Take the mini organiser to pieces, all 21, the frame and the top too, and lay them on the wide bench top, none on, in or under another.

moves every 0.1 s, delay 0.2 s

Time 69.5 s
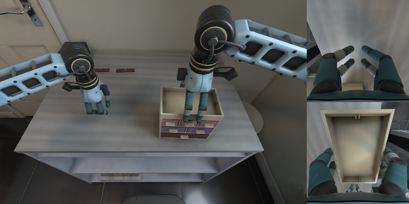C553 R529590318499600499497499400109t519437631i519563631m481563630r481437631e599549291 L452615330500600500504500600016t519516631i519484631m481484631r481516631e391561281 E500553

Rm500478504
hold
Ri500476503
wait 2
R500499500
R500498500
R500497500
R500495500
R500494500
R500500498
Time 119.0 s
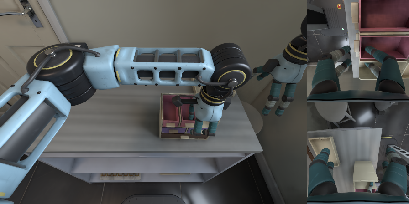C553 R582589324500600499497499400111t519429629i519571629m481571629r481429629e619552260 L531603305500600499504501600033t519524631i519475631m481476631r481524631e454550302 E500553

Lt500496500i500505500m500504500r500495500
Lt500496500i500505500m500504500
Lt500496500i500505500m500504500r500495500
Lt500496500i500505500m500504500r500495500
Lt500496500i500505500m500504500
Lt500496500i500505500m500504500r500495500
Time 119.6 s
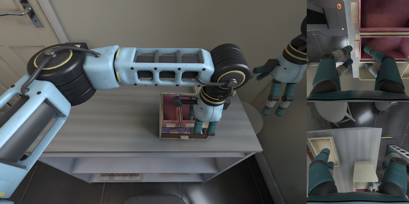C553 R582589324500600499497499400111t519429629i519571629m481571629r481429629e619552260 L531603305500600499504501600023t519520631i519480631m481480631r481519631e454550302 E500553

Lt500496500i500505500m500504500r500495500
Lt500496500i500505500m500504500
Lt500496500i500500499m500504500r500495500
Lt500498500i500499499m500504500r500495500
Lt500501500m500504500
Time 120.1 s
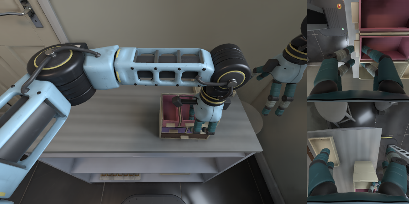C553 R582589324500600499497499400111t519429629i519571629m481571629r481429629e619552260 L531603305500600499504501600013t519514631i519485632m481486631r481513631e454550302 E500553

Lm500504500r500495500
Lm500499500r500495500
Lt500495499i500506498m500504498r500495498
Lt500489496i500514494m500512494r500488493
Lt500485493i500522490m500520489r500482488
